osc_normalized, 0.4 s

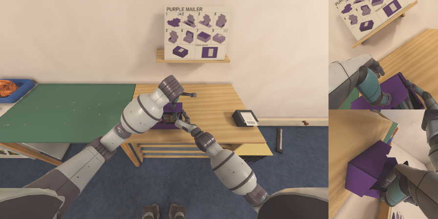R 597 -118 934, 100 -5 0, 5 100 3, 0, tips 23 48 152, 31 65 155, 7 68 150. L 598 -53 1031, 7 -1 -100, -100 1 -7, 64, tips 22 -17 153, 30 -100 154, 6 -102 154. Base. Head 0 50. Camera 107 0 1542, 64 0 -77, 0 -100 0

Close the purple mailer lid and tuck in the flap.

[0.000, 0.000, 0.000, 0.000, 0.000, 0.000, 1.00, 0.000, 0.000, 0.000, 0.000, 0.000, 0.000, 0.000, 0.000, 0.000, 0.059, -0.001, -0.160, -0.002, 0.031, -0.003, 0.05, 0.001, 0.015, -0.001, 0.000, 0.020, 0.000, 0.000, 0.023, -0.003, 0.000, 0.000, 0.000, 0.000, 0.000]
